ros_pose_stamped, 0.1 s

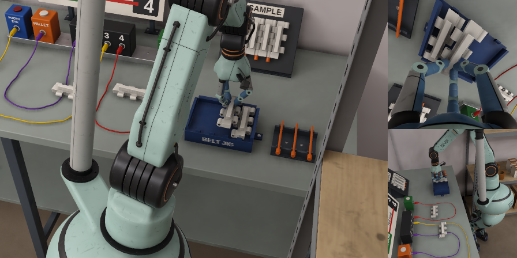R 334 223 98, 1 -7 -100, -72 69 -6, 7, tips 0 -16 145, 6 7 143, -6 7 142. Base. Camera -343 -639 1054, 39 60 -70, 86 -51 4
pose: {position: {x: 0.3339, y: 0.2227, z: 0.0984}, orientation: {x: 0.393, y: -0.919, z: 0.034, w: 0.007}}
gripper: {position: 0.0069}
thumb: {thumb_x: 0.0000, thumb_y: -0.0157, thumb_z: 0.1455}
index: {index_x: 0.0058, index_y: 0.0070, index_z: 0.1426}
middle: {middle_x: -0.0065, middle_y: 0.0071, middle_z: 0.1424}
base: {forward: 0.0000, left: 0.0000, turn_left: 0.000}

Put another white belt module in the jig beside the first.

pose: {position: {x: 0.3346, y: 0.2216, z: 0.0841}, orientation: {x: 0.396, y: -0.918, z: 0.034, w: 0.002}}
gripper: {position: 0.0000}
thumb: {thumb_x: 0.0000, thumb_y: -0.0010, thumb_z: 0.1382}
index: {index_x: -0.0051, index_y: -0.0032, index_z: 0.1343}
middle: {middle_x: 0.0044, middle_y: -0.0022, middle_z: 0.1343}
base: {forward: -0.0003, left: -0.0001, turn_left: 0.000}
